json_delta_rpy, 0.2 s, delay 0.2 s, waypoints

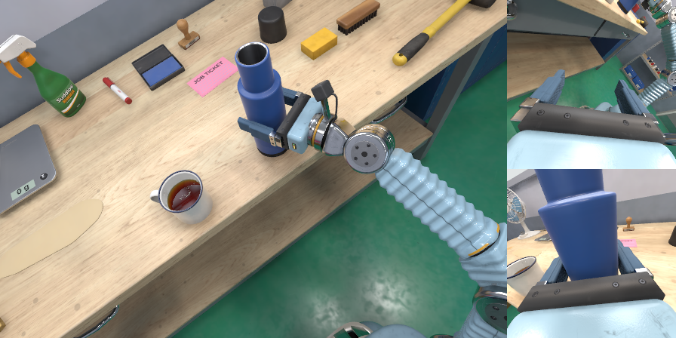R 645 -156 1016, 92 40 0, 40 -92 1, 78. L 367 300 848, 48 -80 -36, -67 -60 43, 94. Camera 268 4 1487, 49 -14 -86, -56 -81 -18

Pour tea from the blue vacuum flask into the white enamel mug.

{"right": {"position": {"x": 0.2, "y": -0.5, "z": -1.5}, "rotation": {"roll": 0.0, "pitch": -0.3, "yaw": 0.1}, "grip": 0.60}, "left": {"position": {"x": 0.1, "y": 0.1, "z": -0.1}, "rotation": {"roll": 0.0, "pitch": -0.1, "yaw": 0.0}}}
